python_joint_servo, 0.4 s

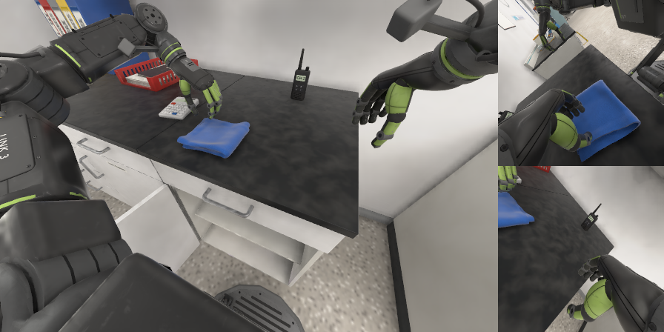R joints 115 33 -76 105 -92 87 -128, 450 -58 1015, 0 1 -100, 93 38 1, 62, tips 15 8 124, 21 85 126, 4 85 125, -13 86 122, -27 88 109. L joints -52 119 63 72 143 -93 -74, 456 355 956, 0 -4 -100, -5 100 -4, 40, tips 15 -20 124, 21 -75 126, 4 -75 125, -13 -75 122, -28 -76 109. Torso joints 223. Camera 95 36 1195, 64 30 -71, 42 -91 0
right.servo_j([2.007, 0.584, -1.333, 1.828, -1.600, 1.520, -2.229])
right.gripper.move(0.062)
right.move_thumb(0.015, 0.008, 0.124)
right.move_index(0.021, 0.085, 0.126)
right.move_middle(0.004, 0.085, 0.125)
right.move_ring(-0.013, 0.086, 0.122)
right.move_little(-0.027, 0.088, 0.109)
left.servo_j([-0.901, 2.081, 1.101, 1.252, 2.493, -1.620, -1.285])
left.gripper.move(0.040)
left.move_thumb(0.015, -0.020, 0.124)
left.move_index(0.021, -0.075, 0.126)
left.move_middle(0.004, -0.075, 0.125)
left.move_ring(-0.013, -0.075, 0.122)
left.move_little(-0.028, -0.076, 0.109)
torso.move(0.223)

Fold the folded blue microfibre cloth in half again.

right.servo_j([2.007, 0.586, -1.333, 1.829, -1.599, 1.521, -2.228])
right.move_ring(-0.013, 0.087, 0.122)
right.move_little(-0.027, 0.088, 0.110)
left.servo_j([-1.015, 2.110, 1.098, 1.070, 2.546, -1.655, -1.442])
left.gripper.move(0.030)
left.move_thumb(0.015, -0.022, 0.125)
left.move_index(0.021, -0.071, 0.125)
left.move_middle(0.004, -0.072, 0.125)
left.move_ring(-0.013, -0.072, 0.122)
left.move_little(-0.028, -0.074, 0.109)
